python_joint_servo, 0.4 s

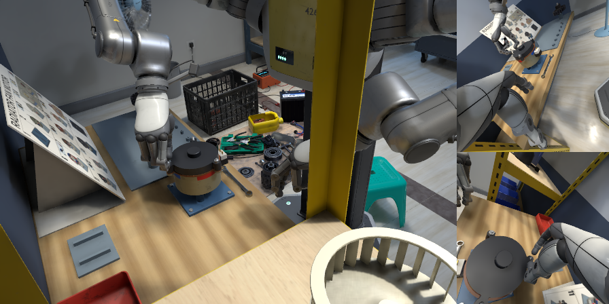R joints 104 48 -99 100 -95 37 -144, 590 14 107, 0 0 -100, 71 71 0, 7, tips 17 34 122, 18 68 123, 6 47 80, -11 43 71. L joints 103 97 -126 128 -70 23 153, 429 265 67, 0 0 -100, -56 83 0, 104, tips 9 10 133, 26 -112 134, 7 -112 135, -11 -43 71. Torso joints 659. Base. Camera 901 583 553, -53 -63 -56, -72 69 -8
right.servo_j([1.809, 0.830, -1.728, 1.749, -1.653, 0.648, -2.513])
right.gripper.move(0.007)
right.move_thumb(0.017, 0.034, 0.122)
right.move_index(0.018, 0.068, 0.123)
right.move_middle(0.006, 0.047, 0.080)
right.move_ring(-0.011, 0.043, 0.071)
left.servo_j([1.803, 1.689, -2.200, 2.226, -1.226, 0.395, 2.663])
left.gripper.move(0.104)
left.move_thumb(0.009, 0.010, 0.133)
left.move_index(0.026, -0.112, 0.134)
left.move_middle(0.007, -0.112, 0.135)
left.move_ring(-0.011, -0.043, 0.071)
torso.move(0.659)
base.move(0.000, 0.000, 0.000)

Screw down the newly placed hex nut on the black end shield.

right.servo_j([1.807, 0.831, -1.726, 1.745, -1.643, 0.648, -2.524])
right.gripper.move(0.002)
right.move_thumb(0.017, 0.038, 0.122)
right.move_index(0.018, 0.064, 0.123)
right.move_middle(0.006, 0.047, 0.081)
right.move_ring(-0.011, 0.044, 0.071)
left.servo_j([1.803, 1.688, -2.200, 2.226, -1.227, 0.395, 2.663])
left.gripper.move(0.103)
left.move_thumb(0.008, 0.010, 0.133)
left.move_middle(0.007, -0.113, 0.135)
